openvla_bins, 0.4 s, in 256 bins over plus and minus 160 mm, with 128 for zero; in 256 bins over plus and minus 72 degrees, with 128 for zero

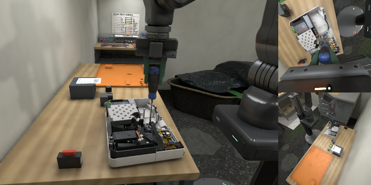R 44 -39 505, -4 91 42, 99 9 -9, 32. Camera 379, 5 -91 -41

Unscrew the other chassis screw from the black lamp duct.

128 130 129 128 129 128 53
